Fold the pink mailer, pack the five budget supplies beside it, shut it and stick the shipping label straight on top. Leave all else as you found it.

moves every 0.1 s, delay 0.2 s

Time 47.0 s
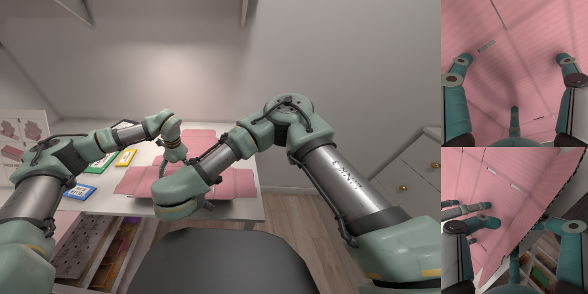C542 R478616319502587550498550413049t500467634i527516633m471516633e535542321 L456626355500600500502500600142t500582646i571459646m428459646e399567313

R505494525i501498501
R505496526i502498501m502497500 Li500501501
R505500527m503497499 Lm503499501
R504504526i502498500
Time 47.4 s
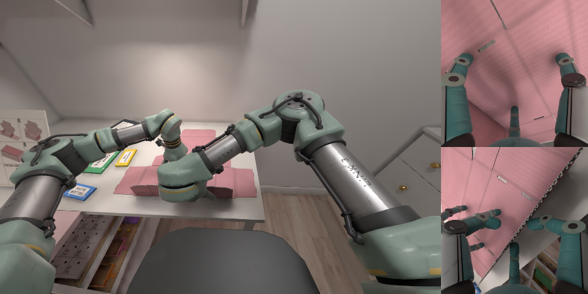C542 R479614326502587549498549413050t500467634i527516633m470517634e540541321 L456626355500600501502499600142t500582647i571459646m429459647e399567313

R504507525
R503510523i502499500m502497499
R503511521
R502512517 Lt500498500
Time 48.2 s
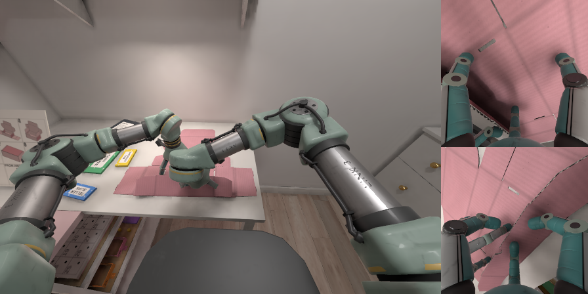C541 R480618339502587549498549413048t500467634i529516632m474515631e545545323 L456625355500600501502499600142t500581647i571460647m429461647e399567314

Ri500500503
Rm498500504
Rm497500504 Lm503495500
Ri500500503 Lt500499501
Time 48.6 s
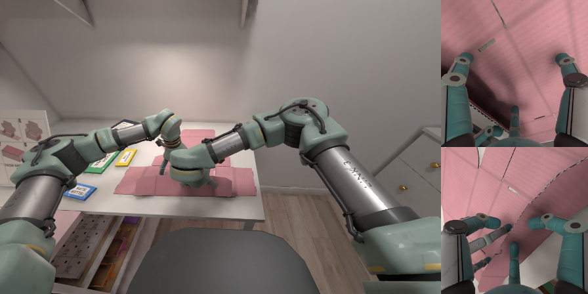C541 R480618340502587549498549413048t500467634i529516632m473515631e545545323 L455626355500600500502500600142t500581646i572460646m429461647e399567314

R502504509m497501505 L500507500
R502505515i500500504m496501505 L500506506i498500500m502495500
R502505521 L500506512
R503505523i500501503m495501505 L501505516t500499500
R503505523 L502505518i499501501
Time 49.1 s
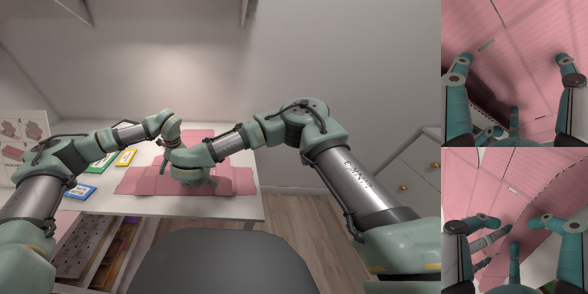C541 R480618341501587549498549413048t500467634i529516633m474516632e545545323 L455626356500600500501500600142t500582647i571459646m429459647e399567315

R503505524m494501505 L502504518
R502505521i500502502m494502505 L502504515
R502506515501500500500i500503502m493502505 Lm503498500
hold
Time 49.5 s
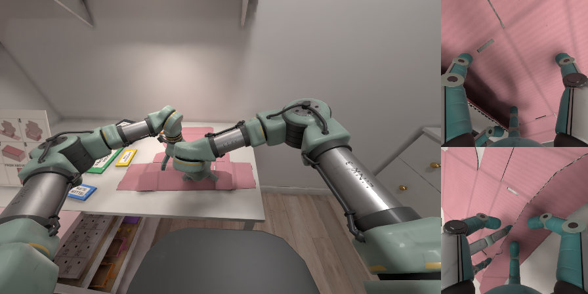C541 R481618347501587549498549413048t500467634i529515634m474516632e547546323 L456626362500600501501499600142t500582647i571458646m429458647e402566316

Rm492502506 Li498502502
Li498503502m502499501
Ri500503501
Rm492502505 Lt500500501i499501500m499502500
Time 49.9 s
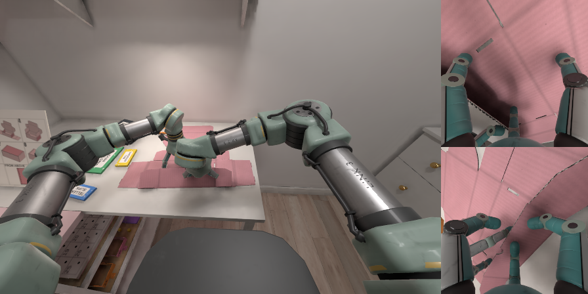C541 R481618350501587550498550413048t500467634i528516634m473516633e547547323 L456626364500600501501499600142t500582646i572458646m430457646e404566317

Ri501503501 Lt500500501
Ri501503501 Lt500500501
R501504502m492502505 Lt500499500
hold
Rm491502505
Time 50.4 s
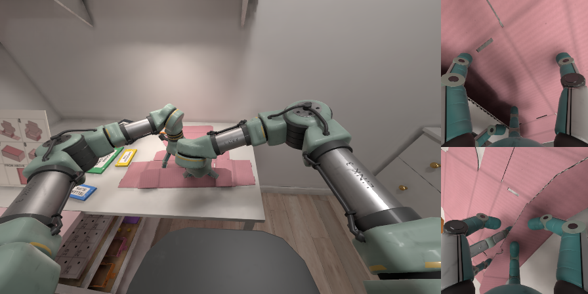C541 R481618350501587550498550413049t500467634i527517634m472516633e548547323 L456626364500600501502499600142t500583647i572458646m429458646e404566317

Ri502501500
Ri502500500m491503505 Li499502501m501501501
hold
R501500501i501499500 Lt500495500i495504501m505503501
R498483493497500500500i500499499m491503505 Lt500487500i488508501m511507501
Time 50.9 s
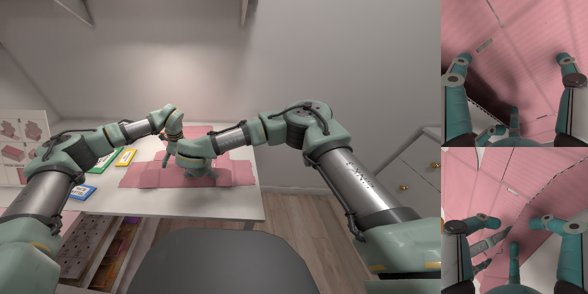C541 R481618350500587550498550413050t500467634i529518634m472516633e548547323 L456626364500600501502499600142t500583646i572458646m428459646e404566317

R498463487493501501500i499499499
R503454489488511506500 Lt500486501i487508501m513508501
R513457497485524511500 L500502498t500489501i487508501m513508501
R522471509483535516500i500499500m500499499 L498491499500498500500t500490501i486509501m513508501
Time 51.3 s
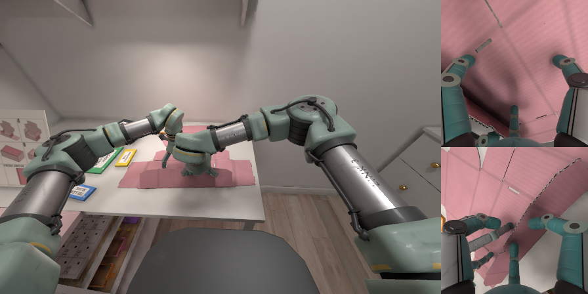C542 R481609346500590544495544410055t500467634i529517633m465519638e549541322 L456625364500600501502499600135t500574645i566461645m434462645e404566316

R526483517482540517500m505498497 L495478501499494500500t500492501i486508502m513507501
R527493522482542517500m507498496 L486472507499480499500t500494501i487508501m513507501
R527498526483543516500m507498496 L476472512499466497500t500496500i488507500m512506500
R527503533485544514500m504499498 L467479516499455496500t500495500i489506500m511506500
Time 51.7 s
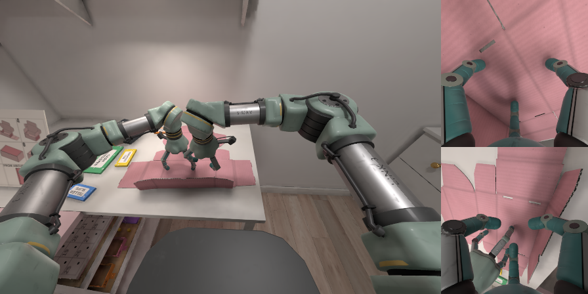C542 R487603349498596528457525413053t500467634i529516633m466518636e556542322 L455622364500600500499500600108t500565647i552470646m447469646e403564316

R527508542486545511500 L463483518498450496500t500493500i489506498m511506499
R527513549486545509500 L464488518497449496500t500491500i489506494m510506495
R527518551486545507500 L465491517497449497500t500490500i490506490m510506491
R527524548487543506500 L467496515497449497500t500490500i495503494m509505491
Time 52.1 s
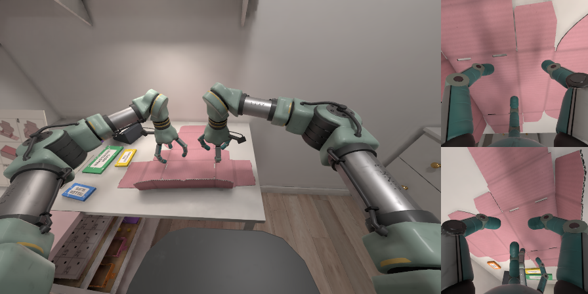C542 R495604361493599512417501444050t500467634i529516633m471516633e562548322 L444615369505600499451503587084t500558647i539477645m460476646e399562314

R524529543489538505500 L468499513497450497500t500490499i496502494m504503494
R518535529493526504500 L469503511496450497500t500488494i497502496m503502495
R510536515497514502500 L473507509496453497500t500488490i497502496
R504531504 L479515505496463498500t500489489i500500499m500500499
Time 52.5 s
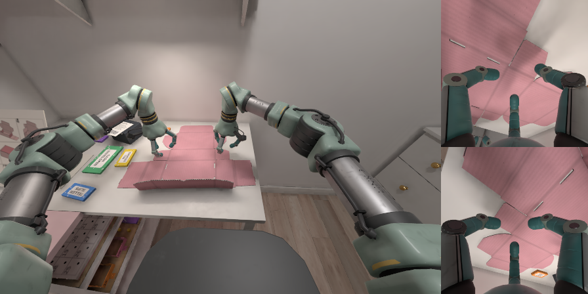C542 R503613377489599500401489490050t500467634i529516633m471516633e557555322 L433614375509600500411508544061t500545646i530482637m470483636e397563312

R502521501 L486521502498474499500t500488496i490506495m510506495
R501510499 L492521500499484500500t500502501i500500499m501500499
L496516500499490500500t500501499
R501500498 L498508499t500502496e505510500
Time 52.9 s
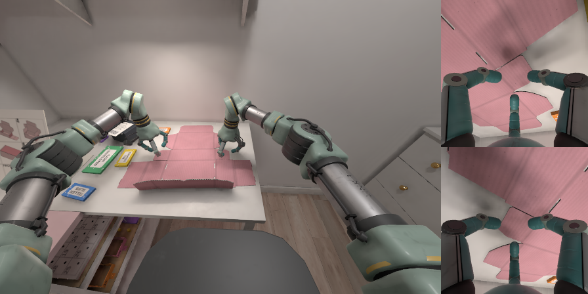C542 R505623379488599500401488498050t500467634i529516633m471516633e553562322 L426621377512599500401512502041t500531637i524486632m476486632e395568310

L500503499500498500500
hold
hold
hold
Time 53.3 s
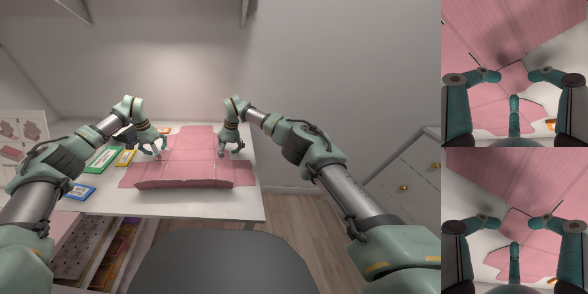C542 R505623379488599500401488498050t500467634i529516633m471516633e553562322 L425623377512599500401512497048t500533634i528484633m473484633e396570310

hold
hold
R501498497
hold
R501498497
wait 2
